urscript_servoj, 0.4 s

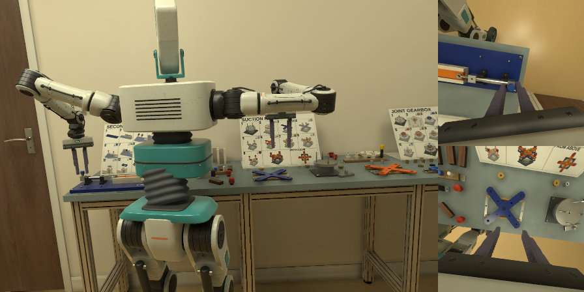R joints 80 80 -69 117 -86 101 -156, 369 -384 168, 0 0 -100, 23 -97 0, 60. L joints 43 124 -73 119 -79 58 27, 203 545 78, 0 0 -100, -51 86 0, 29. Torso joints 371. Base. Camera -1052 -458 434, 95 24 -18, 24 -97 -5
servoj([1.3994, 1.4013, -1.2086, 2.0408, -1.5085, 1.7571, -2.7298]) # right
rq_move(135) # right
servoj([0.7541, 2.1567, -1.2733, 2.0837, -1.3765, 1.0123, 0.4724]) # left
rq_move(197) # left
set_torso([0.371])
set_base([0.000, 0.000, 0.0000])

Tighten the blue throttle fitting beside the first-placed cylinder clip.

rq_move(211) # left
set_base([0.000, 0.000, 0.0001])
